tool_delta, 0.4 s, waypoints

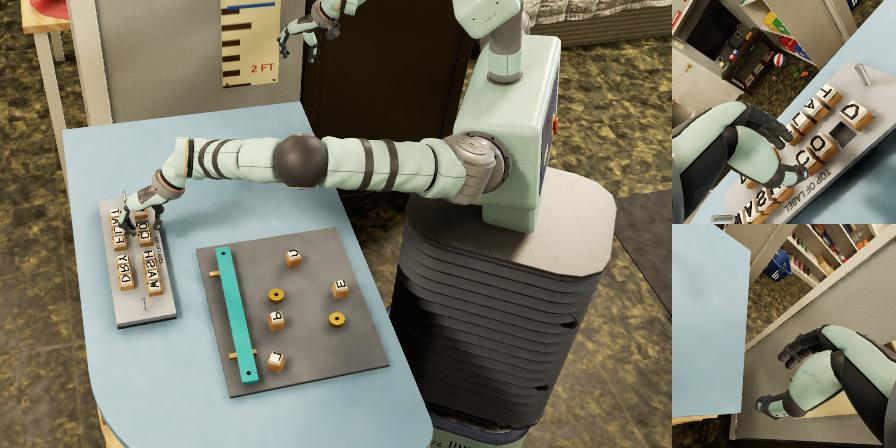R -1 1146 1629, 0 100 -1, -95 0 31, 47, tips 12 10 104, 17 70 105, 4 69 105. L -287 1242 1158, 0 100 -1, 97 0 26, 31, tips 13 -17 105, 18 -61 105, 3 -61 105. Base. Camera 1308, 5 72 69, 100 -8 0

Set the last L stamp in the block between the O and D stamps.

R500500500500500500499t500500500i500499500m500500500 L450514470493486522499t500500500i500499500m500499500 B500500500
